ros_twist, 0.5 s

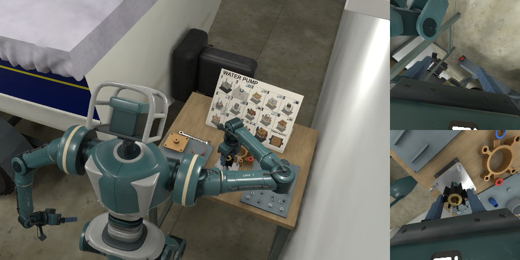R 374 -302 930, 0 0 -100, 88 -48 0, 54. L 82 390 557, 61 -46 -64, 18 87 -46, 110. Base. Camera -761 -391 2283, 67 15 -72, 27 -96 6

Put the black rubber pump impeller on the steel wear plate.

right_twist: {linear: {x: -0.002, y: 0.003, z: -0.067}, angular: {x: 0.00, y: 0.00, z: 0.00}}
right_gripper: {position: 0.048}
left_twist: {linear: {x: 0.000, y: 0.000, z: 0.000}, angular: {x: 0.00, y: 0.00, z: 0.00}}
left_gripper: {position: 0.110}
cmd_vel: {linear: {x: 0.000, y: 0.000}, angular: {z: 0.000}}
